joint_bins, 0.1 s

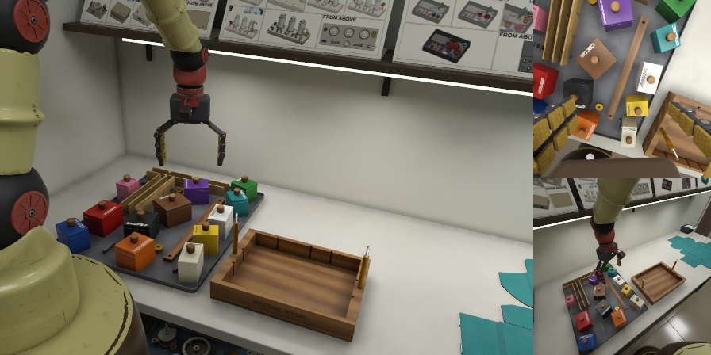R joints -28 16 23 96 0 44 -20, 524 266 1079, 0 0 -100, 74 -67 0, 132. Torso joints 330. Base. Camera -55 -549 1545, 65 61 -45, 71 -70 6

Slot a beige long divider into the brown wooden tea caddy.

127 131 128 125 128 129 122 255 128 128 128 128
